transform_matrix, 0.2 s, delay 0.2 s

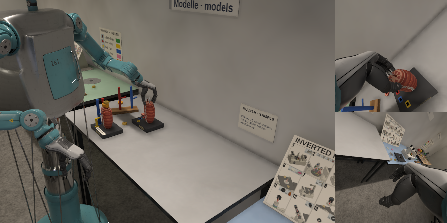R 367 -370 176, 1 0 -100, 100 0 1, 65, tips 15 7 125, 21 87 126, 4 87 125. L 393 350 157, 2 2 -100, -65 -76 -3, 36, tips 15 -16 124, 22 -68 126, 4 -68 126. Base. Camera 851 -1048 750, -22 89 -41, 97 25 0
right matrix: -0.002 1.000 0.013 0.367 1.000 0.002 0.002 -0.370 0.002 0.013 -1.000 0.176; gripper: 0.065; thumb: 0.015 0.007 0.125; index: 0.021 0.087 0.126; middle: 0.004 0.087 0.125
left matrix: 0.764 -0.645 0.016 0.393 -0.645 -0.763 0.024 0.350 -0.004 -0.029 -1.000 0.157; gripper: 0.036; thumb: 0.015 -0.016 0.124; index: 0.022 -0.068 0.126; middle: 0.004 -0.068 0.126
base: 0.000 0.000 0.000

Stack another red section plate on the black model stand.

left matrix: 0.764 -0.646 0.017 0.393 -0.646 -0.763 0.024 0.350 -0.003 -0.029 -1.000 0.157; gripper: 0.042; thumb: 0.015 -0.013 0.125; index: 0.021 -0.070 0.126; middle: 0.004 -0.071 0.126
